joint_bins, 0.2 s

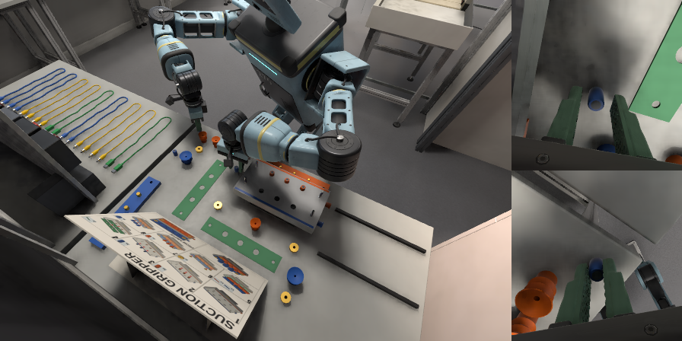R joints 127 24 -103 111 93 -79 105, 437 -67 28, 0 -1 -100, -33 -94 1, 14. L joints 130 47 -108 122 -89 78 -76, 425 196 28, 0 0 -100, 50 -87 0, 30. Torso joints 380. Base. Camera 688 636 729, -36 -45 -82, -81 59 3

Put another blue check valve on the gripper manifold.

128 128 128 128 128 128 128 17 128 128 128 128 128 128 128 24 128 128 128 128
